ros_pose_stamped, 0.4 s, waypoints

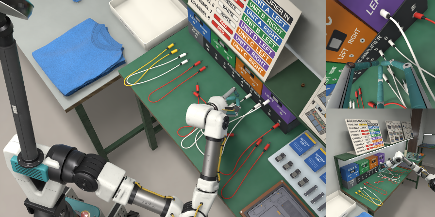R 597 -595 59, 70 -27 -66, -63 20 -75, 5, tips 0 -11 198, 7 4 198, -7 4 198. Base. Camera -341 -786 1829, 41 22 -89, 33 -94 -9
pose: {position: {x: 0.5968, y: -0.5948, z: 0.0585}, orientation: {x: -0.531, y: 0.741, z: -0.345, w: 0.226}}
gripper: {position: 0.0052}
thumb: {thumb_x: 0.0000, thumb_y: -0.0108, thumb_z: 0.1979}
index: {index_x: 0.0075, index_y: 0.0036, index_z: 0.1981}
middle: {middle_x: -0.0070, middle_y: 0.0036, middle_z: 0.1980}
base: {forward: 0.0000, left: 0.0000, turn_left: 0.000}

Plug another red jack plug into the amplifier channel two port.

pose: {position: {x: 0.5873, y: -0.5600, z: 0.0627}, orientation: {x: -0.703, y: 0.605, z: -0.265, w: 0.264}}
gripper: {position: 0.0136}
thumb: {thumb_x: 0.0000, thumb_y: -0.0130, thumb_z: 0.1990}
index: {index_x: 0.0117, index_y: 0.0064, index_z: 0.1993}
middle: {middle_x: -0.0112, middle_y: 0.0069, middle_z: 0.1994}
base: {forward: 0.0000, left: -0.0001, turn_left: 0.000}
